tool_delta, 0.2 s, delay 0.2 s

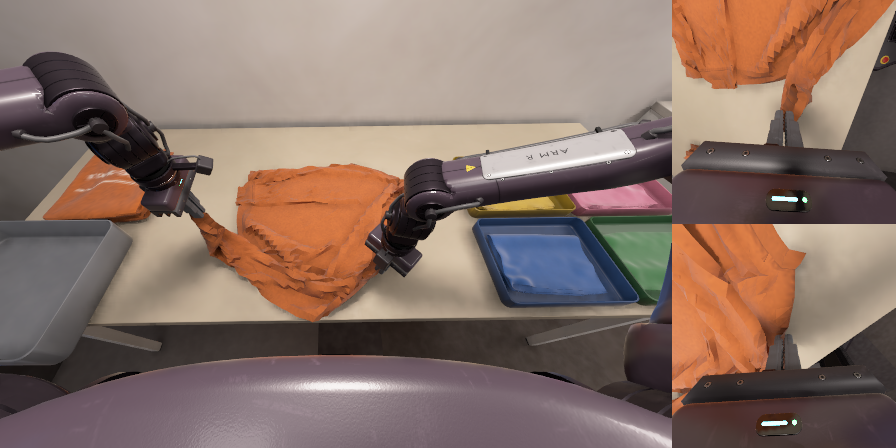R 107 552 251, -11 99 1, 72 8 -69, 2. L -315 424 331, 0 99 13, 0 13 -99, 3. Base. Head 0 55. Camera 614, -1 82 57, 100 1 0

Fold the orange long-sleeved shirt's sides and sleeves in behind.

R526534478510491486498 L506497528497501500503 B500500500
